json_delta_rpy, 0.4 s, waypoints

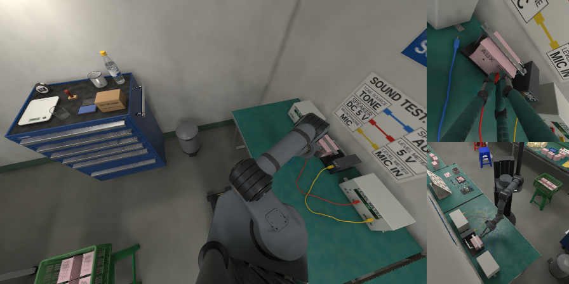R 590 -332 63, 43 -74 -53, 26 -46 85, 15. Base. Camera 8 186 853, 51 14 -85, 26 -97 0

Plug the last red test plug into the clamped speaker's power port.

{"arm": {"position": {"x": -1.6, "y": 1.4, "z": 1.0}, "rotation": {"roll": -0.1, "pitch": -0.1, "yaw": -0.5}, "grip": 0.22}}
